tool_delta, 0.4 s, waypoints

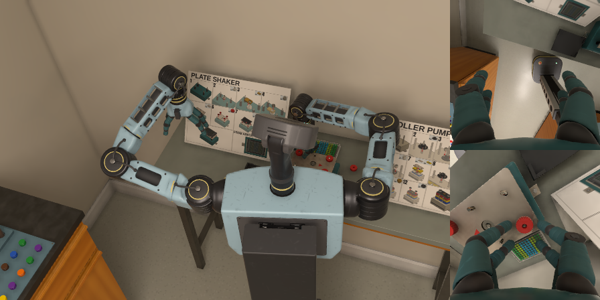R 100 1534 1329, 0 100 0, -60 0 80, 38, tips 19 -27 131, 19 27 131, -19 26 131, -19 -26 131. L -293 1294 1254, 0 100 0, 99 0 -12, 112, tips 19 66 131, 19 -66 131, -19 -66 131, -19 66 131. Base. Camera 1638, -9 75 66, 99 12 0

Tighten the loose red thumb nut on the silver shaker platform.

R507500500500500494490t500503499i500495499m500496500r500505499 L500500500 B500500500
